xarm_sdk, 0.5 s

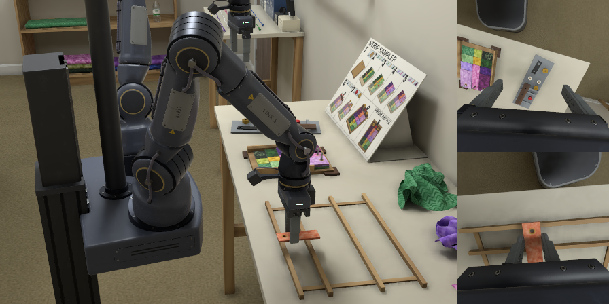R 319 -336 904, 0 0 -100, 17 99 0, 31. L 420 339 1127, 0 0 -100, 0 100 0, 110. Base. Camera -131 -1337 1629, 26 86 -43, 95 -30 -1
right.set_servo_cartesian([319.2, -336.2, 903.7, -179.8, -0.1, 170.3])
right.set_gripper_position(240)
left.set_servo_cartesian([420.4, 339.2, 1127.1, 180.0, -0.1, -180.0])
left.set_gripper_position(850)
base.move(0.0, 0.0, 0.0)

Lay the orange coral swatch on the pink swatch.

right.set_servo_cartesian([320.2, -335.6, 934.0, -179.8, -0.1, 170.3])
right.set_gripper_position(201)
left.set_servo_cartesian([420.7, 339.4, 1126.9, 180.0, 0.0, -180.0])
